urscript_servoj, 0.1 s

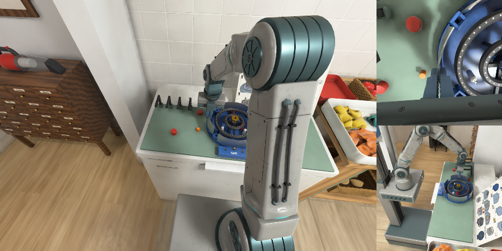R joints -15 25 1 109 -1 46 17, 515 129 94, 0 0 -100, 0 -100 0, 3. Torso joints 506. Base. Camera -2 160 661, 62 8 -78, 13 -99 0
servoj([-0.2587, 0.4384, 0.0225, 1.9032, -0.0149, 0.8015, 0.2912])
rq_move(248)
set_torso([0.506])
set_base([0.000, 0.000, 0.0000])

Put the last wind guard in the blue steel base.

servoj([-0.2558, 0.4453, 0.0217, 1.9095, -0.0152, 0.7872, 0.2881])
rq_move(255)
